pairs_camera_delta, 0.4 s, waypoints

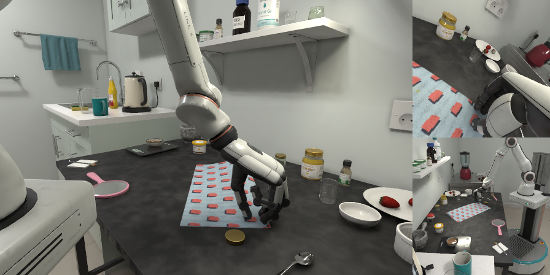R 119 180 557, 0 97 23, 100 2 -8, 16, tips 21 47 177, 33 84 178, 9 85 178, -14 57 94, -30 56 84. Camera 320, 0 -97 -22

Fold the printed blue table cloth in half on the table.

position x=-1 y=-4 z=-1 rotation rx=-0.1 ry=+0.1 rz=-0.2 grip=+8 thumb thumb_x=+0 thumb_y=-5 thumb_z=+0 index index_x=+1 index_y=+7 index_z=+0 middle middle_x=+0 middle_y=+6 middle_z=+0 ring ring_x=+0 ring_y=+0 ring_z=+0 little little_x=+0 little_y=+0 little_z=+0
